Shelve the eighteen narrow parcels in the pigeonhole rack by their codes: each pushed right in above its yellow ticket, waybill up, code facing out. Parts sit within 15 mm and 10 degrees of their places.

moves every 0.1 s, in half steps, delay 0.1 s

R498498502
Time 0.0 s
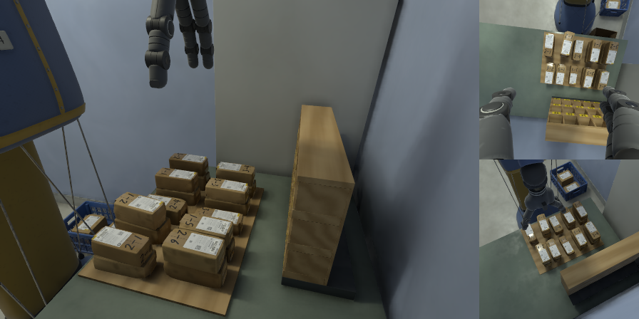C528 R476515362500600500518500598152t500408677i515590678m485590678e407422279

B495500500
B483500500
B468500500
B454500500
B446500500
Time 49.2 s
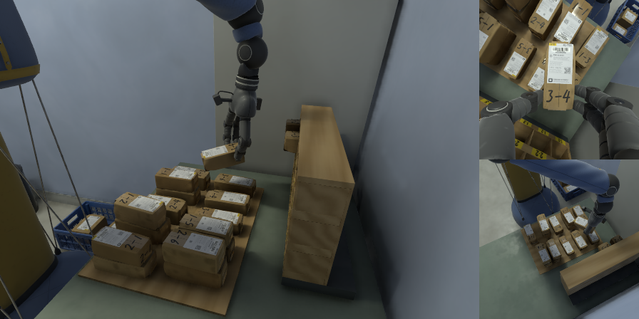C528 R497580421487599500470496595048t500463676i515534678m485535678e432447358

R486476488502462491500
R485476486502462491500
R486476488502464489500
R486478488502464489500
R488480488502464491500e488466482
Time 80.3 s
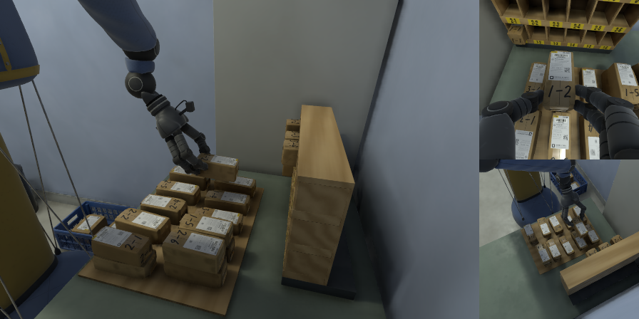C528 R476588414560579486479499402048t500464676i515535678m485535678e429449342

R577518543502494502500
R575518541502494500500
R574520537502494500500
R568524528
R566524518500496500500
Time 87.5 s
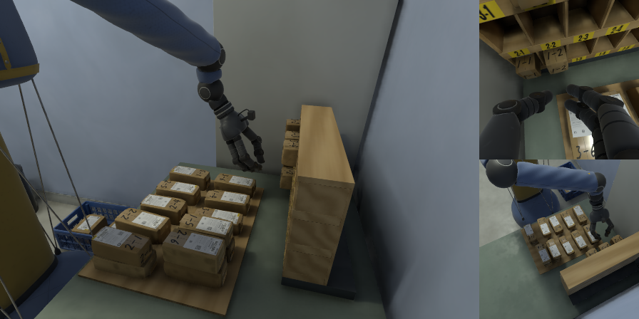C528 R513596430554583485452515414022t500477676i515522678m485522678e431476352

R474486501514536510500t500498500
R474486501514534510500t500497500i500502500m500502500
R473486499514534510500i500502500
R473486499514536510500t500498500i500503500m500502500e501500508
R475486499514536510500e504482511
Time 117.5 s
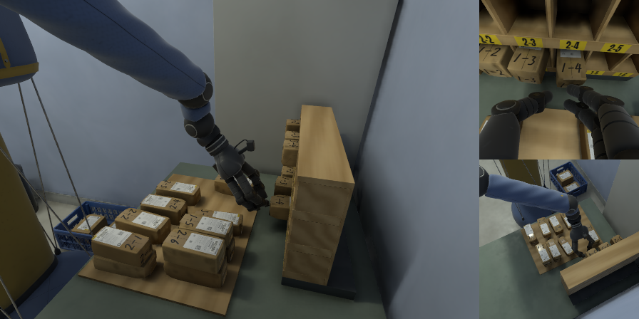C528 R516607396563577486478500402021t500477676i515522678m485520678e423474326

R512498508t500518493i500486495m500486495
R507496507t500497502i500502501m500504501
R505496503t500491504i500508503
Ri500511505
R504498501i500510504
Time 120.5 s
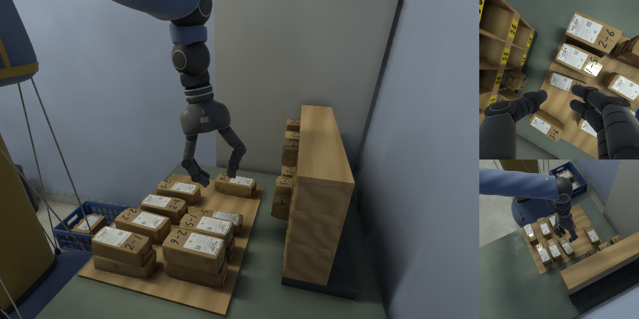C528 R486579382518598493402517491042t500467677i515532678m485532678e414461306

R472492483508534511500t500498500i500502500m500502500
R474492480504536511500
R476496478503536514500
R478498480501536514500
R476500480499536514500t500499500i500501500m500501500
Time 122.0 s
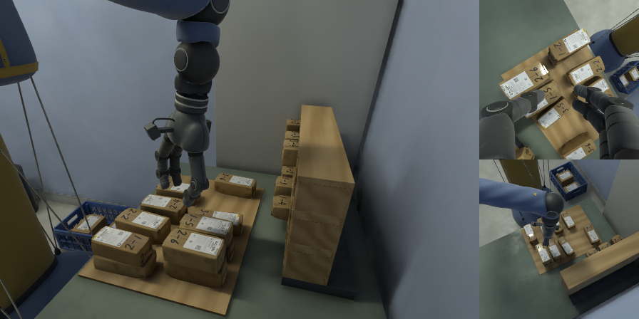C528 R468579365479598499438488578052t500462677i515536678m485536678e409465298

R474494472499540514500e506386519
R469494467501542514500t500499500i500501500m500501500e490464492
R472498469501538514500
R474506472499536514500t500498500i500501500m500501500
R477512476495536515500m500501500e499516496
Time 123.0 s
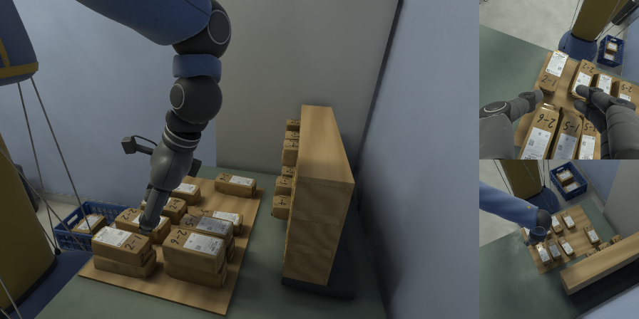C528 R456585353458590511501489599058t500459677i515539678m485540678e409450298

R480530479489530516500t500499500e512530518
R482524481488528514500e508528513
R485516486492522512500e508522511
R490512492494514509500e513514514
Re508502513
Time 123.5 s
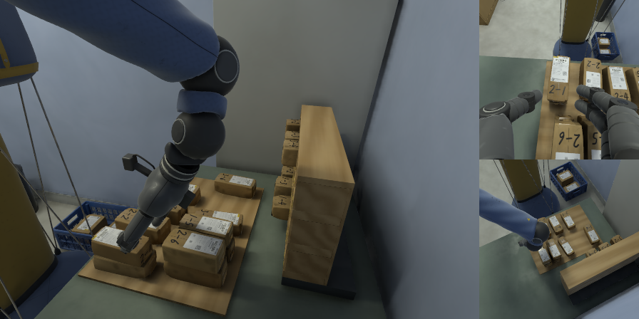C528 R452592348449585515526498597061t500458676i515541678m485541678e410457299

R494504501498502500500
R498494502
R496498503500500500500
R498498502
R494508503
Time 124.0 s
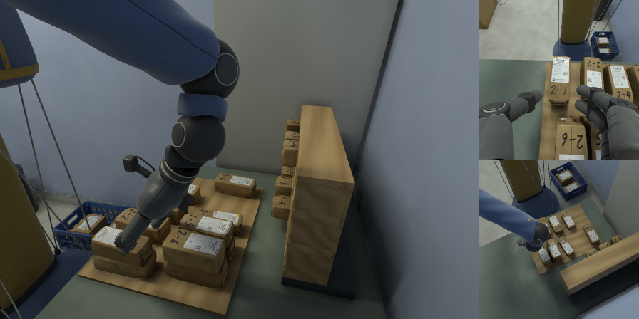C528 R452592347449585515527500596061t500458676i515541678m485541678e410457300

R489520506500500502500i500499500m500499500
R483532509
R481540510500500502500
R485538507
R491532504
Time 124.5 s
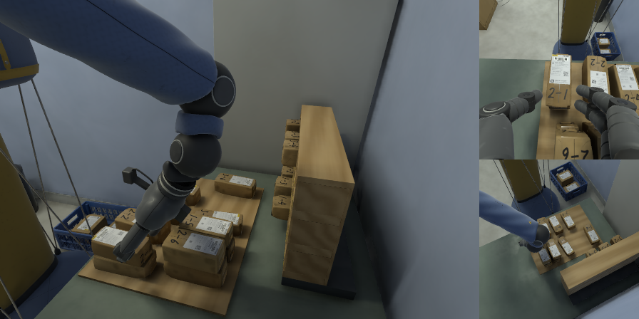C528 R449600349447584515527500596060t500458676i515540678m485540678e411461300

R494522503
R494516503
hold
hold
Rt500504500i500495500m500495500
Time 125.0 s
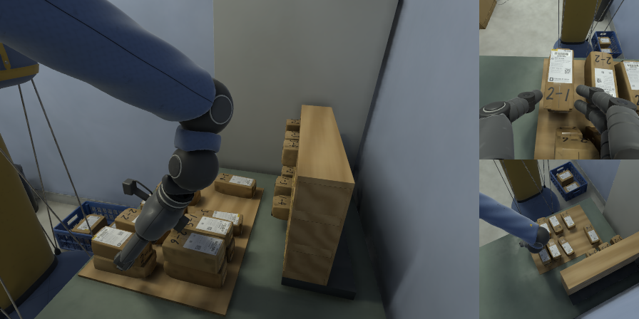C528 R448605349448584515527500596060t500458676i515540678m485540678e411466301

Rt500512500i500488500m500488500
Rt500508500i500493500m500493500
Rt500505499i500496499m500496499
Rt500510497i500493497m500493497
R498498502t500516495i500487496m500487496
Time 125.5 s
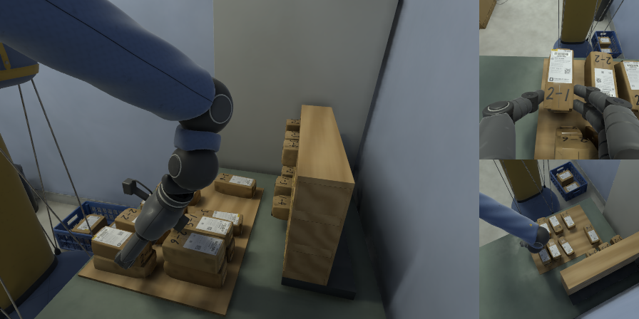C528 R448605349448584515527500596048t500464677i515534678m485534678e411466301

Rt500517495
Rt500518495i500486497m500486497
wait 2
R496488503
R496478503500498498500
R496460503501496494500
R494448503500496492500e488462482
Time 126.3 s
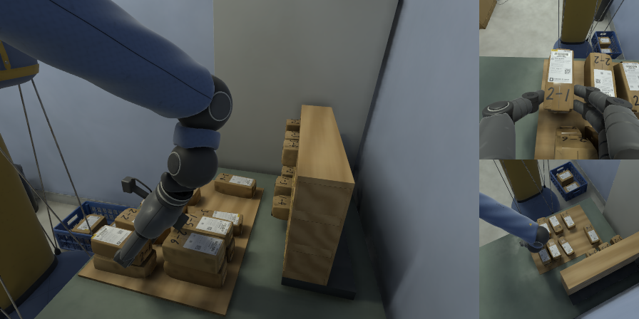C528 R448603349448584515527499596045t500465676i515533678m485533678e410465300

R493442503500494492500e486456482
R495444507502492491500
R501454514504484491500
R508456519506478489500
R509472527508470488500
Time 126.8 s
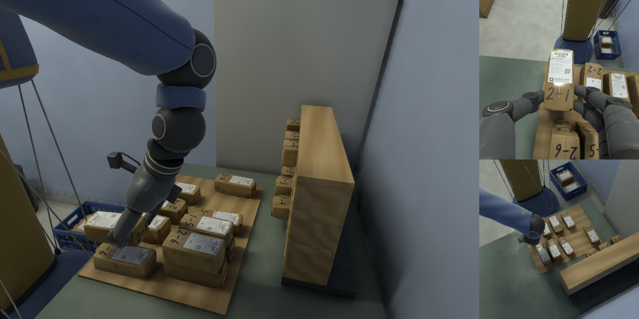C528 R447591350454588513519496598045t500465676i515533678m485533678e406454294

R512476530510468486500
R514478532510466486500
R514478530509466484500e507472515
R514478530509466484500
R512478530509464484500
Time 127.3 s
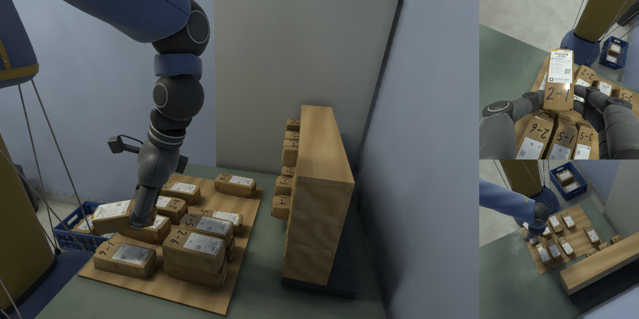C528 R451585357463592508489487599045t500465676i515533678m485533678e407446296

R514478530509464484500
R514478530510466486500
R516480532510466486500
R514482534507466484500
R517486537505464485500
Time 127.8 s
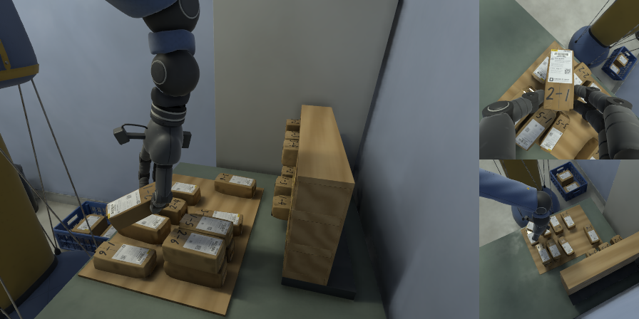C528 R455580364473596506457483589045t500465676i515533678m485533678e407440298

R518486541504464487500e516480532
R519488545502464487500e520478539
R521486545501464486500e518484533
R520488543501462486500e516510519
R520488541501462486500e513518514
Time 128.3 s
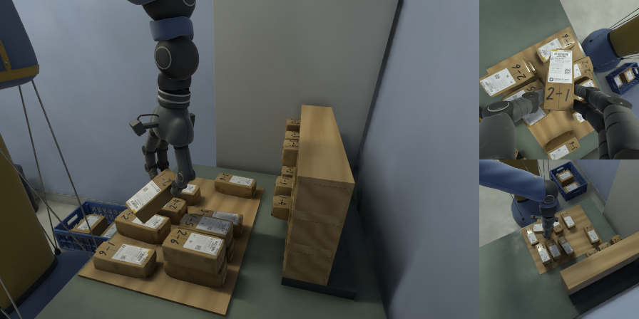C528 R461578374484599502429487569045t500465676i515533678m485533678e411434306

R518492541500464488500
R520486543499464486500
R519486545501464486500
R519488545502464487500
R519490545500462488500
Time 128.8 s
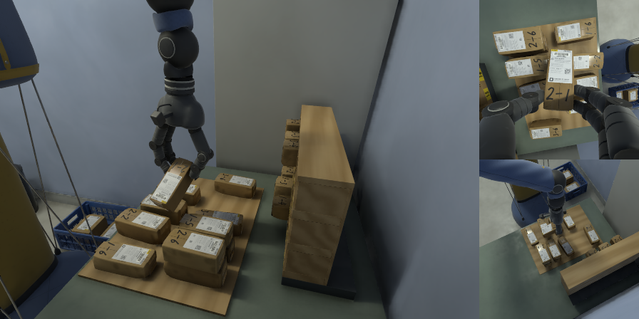C528 R467576384496600499409497541045t500465676i515533678m485533678e414433311

R518494543498462488500
R520496543496464489500
R521498545492464491500e522488555
R521498547490462492500e524486561
R521500547492462489500e521488559
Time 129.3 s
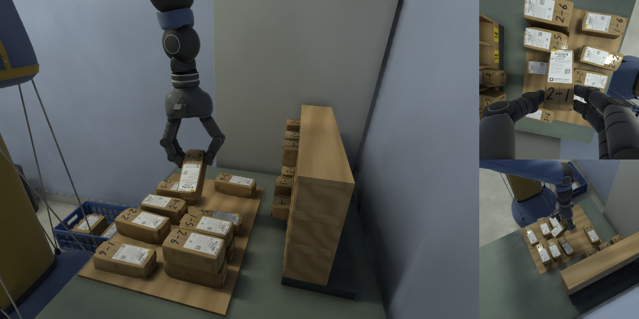C528 R472575394505600497401506512045t500465676i515533678m485533678e418430322

R519500545492464489500e518492554
R518500543490464492500
R521500545490462492500e519506545
R521500545492462489500e517526527
R519500545492462489500e515526528
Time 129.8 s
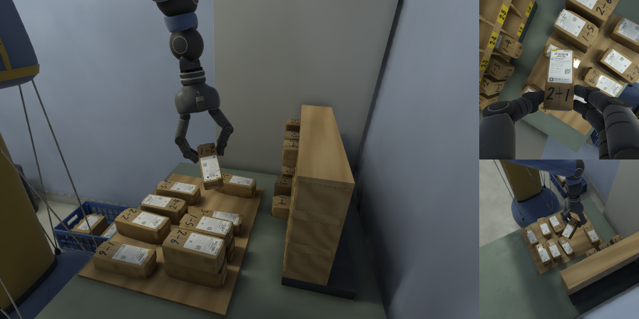C528 R479576406515599492404513474045t500465676i515533678m485533678e423427336

R518502543490464492500e513518534
R521500545490464492500e513526526
R519500547490464490500e512530520
R519500545492464489500
R518502543490462490500
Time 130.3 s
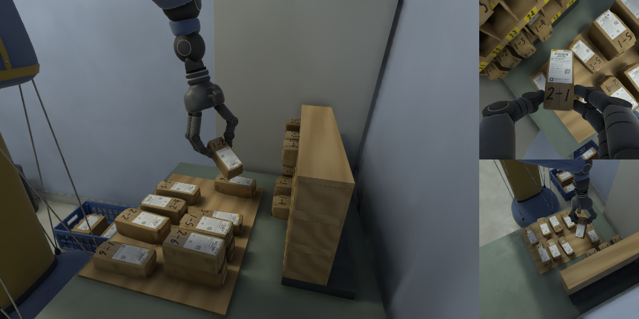C528 R485577417526596491420516443045t500465676i515533678m485533678e426433343

R522500543490462490500
R523502545488464490500
R525504546486466490500
R527506546484466489500
R527506544484466489500e511526539
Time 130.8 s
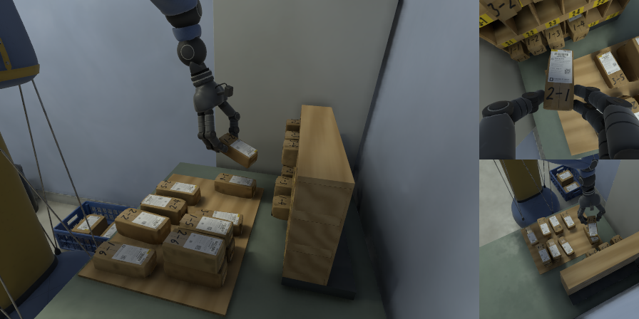C528 R491578428536593492444515418045t500465676i515533678m485533678e429432355

R527506544486466488500e512534530
R530506539486468488500e509524537
R532506539485468486500e508516545
R540506537486472488500e509538525
R546506530488478490500e508546513
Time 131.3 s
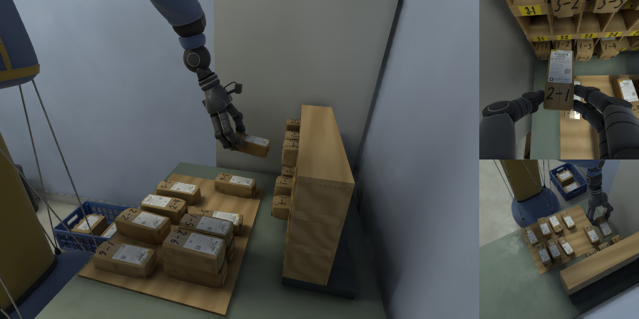C528 R500580438547588492472506404045t500465676i515533678m485533678e431436366

R556510518493484493500
R561508511495490493500
R548506507497494494500e505528513
R532500508499496496500e504530501
R515496503e503522495
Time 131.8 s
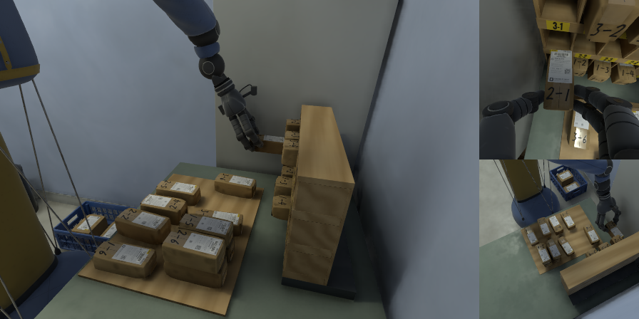C528 R514583443553585492486500401045t500465676i515533678m485533678e433444371

Re502514498
R496498501500500498500
hold
R500496502
R507498503500500498500
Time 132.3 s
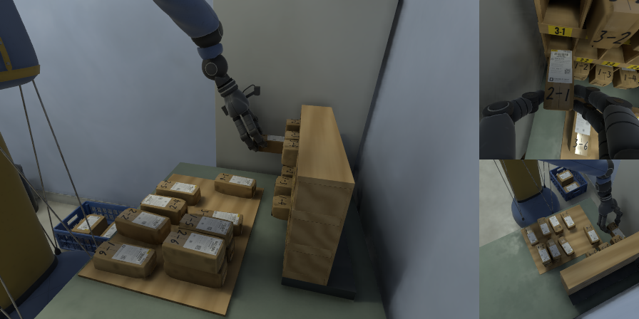C528 R516583443554584492486500401045t500465676i515533678m485533678e433446370

R517500503499502496500
R531502500497504494500
R540502499497504493500
R544502498498502490500e505538507
R546502493498500490500e504550489
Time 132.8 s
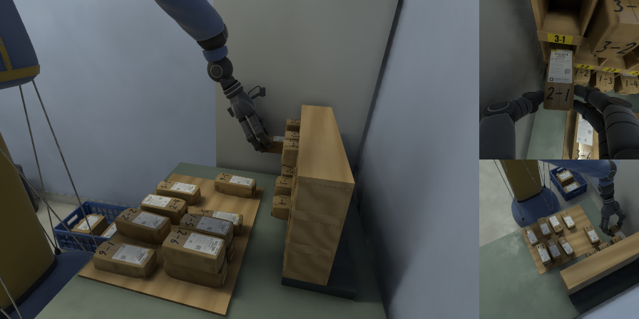C528 R522584443556582490484499401045t500465676i515533678m485533678e433448373

R545504490499500492500e503544493
R543504492500500492500e503532504
R536504495500500492500
R526502499499500492500
R520500498499500492500
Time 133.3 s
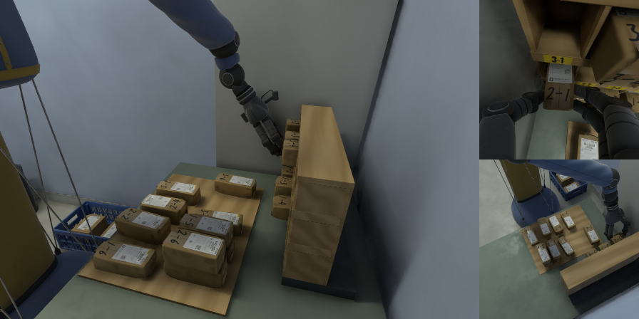C528 R534586441561578490484499401045t500465676i515533678m485533678e434456372

R513500502
hold
R500498502500500498500
hold
hold
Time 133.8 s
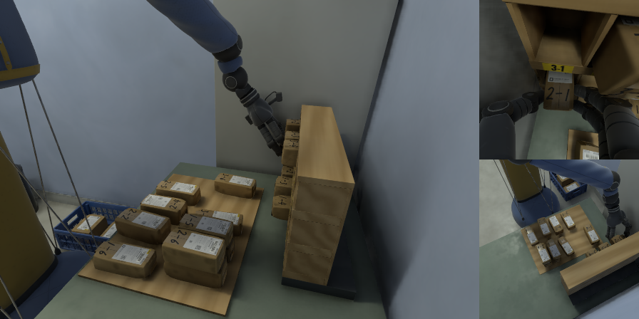C528 R538586441564576489484499401045t500465676i515533678m485533678e434458374

Rt500513497i500489498m500490498
Rt500504499i500496499m500497499
Rt500499500i500501500m500501500
Rt500498500i500502500m500502500
Rt500498500i500503500m500502500
Ri500502500
R496498501m500501500
R488498502
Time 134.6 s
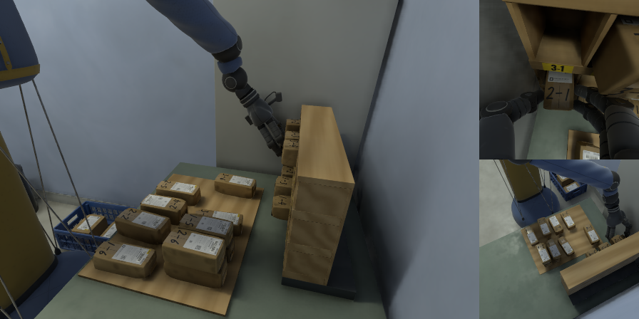C528 R538586441564576489484499401051t500462676i515536678m485536678e434458374

R481498506i500501500m500501500
R469498508
R461498509m500501500
R459496508t500499500
R459496508m500501500
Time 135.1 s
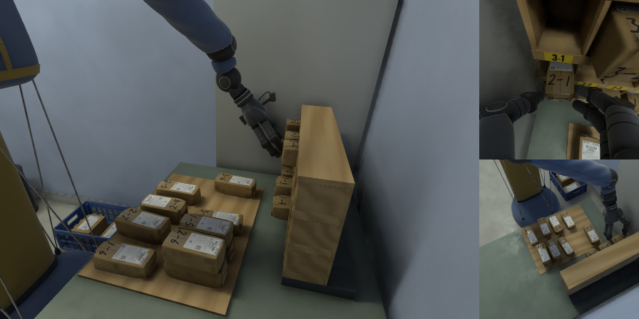C528 R532586441564576489484499401052t500462676i515537678m485536678e434457372

R465496507
R475498507t500504500i500496500m500496500
R487498507500496500500i500495500
R493498507500492500500t500508500i500491500m500492500
R498500511500486498500t500511500i500488500m500489500
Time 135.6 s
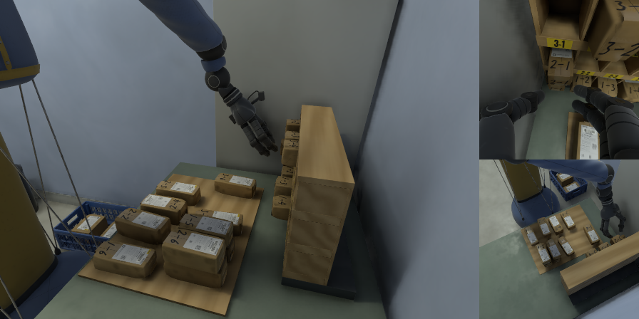C528 R525586443564576489484500401050t500463676i515536678m485535678e434455371

R498500513499482496500t500511500i500488500m500489500
R498500511499482496500t500511500i500488500m500489500e498504478
R498498509502486498500t500511500i500489500m500489500e499512472
R501498504t500501500i500498500m500499500e501524473
R506498501t500507498i500494498m500495498e499524482
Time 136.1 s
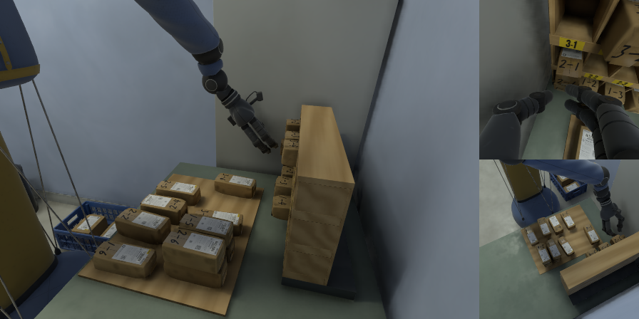C528 R525587445567574498498499400017t500479676i515518678m485520678e433454366

R513498502t500501500i500499500m500499500e501522494
R517496505t500507498i500494498m500494499e500516502
R517498505t500510496i500491497m500491497
R517496505t500515494i500488496m500488496
R515498503i500490496m500490496
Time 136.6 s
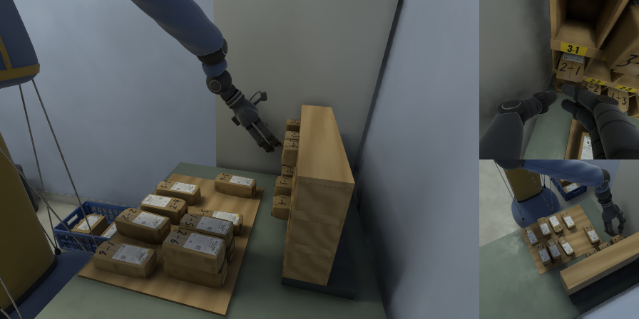C528 R529586445567574499499500400003t500487674i515512676m485513676e433458364

R511498504t500507497i500493498
Rt500505499i500495499m500496499
Rt500491505i500508504m500507504
hold
Rm500506503
